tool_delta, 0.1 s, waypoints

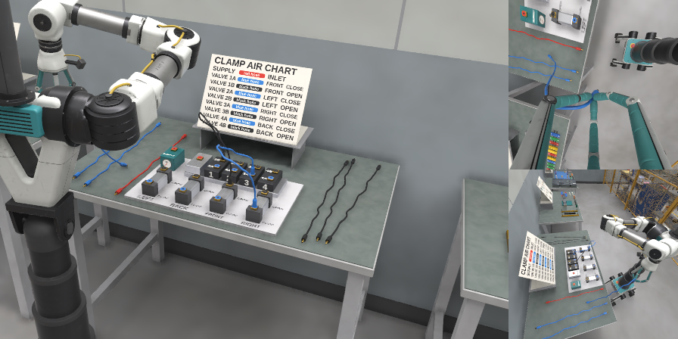R -557 604 1402, -8 98 15, -58 8 -81, 4, tips 0 -10 199, 6 3 198, -7 5 200. Base. Camera 1803, 2 48 87, 100 -5 0

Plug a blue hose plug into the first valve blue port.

R496501456501496488496t500508497i494497498m509493496 B500501500
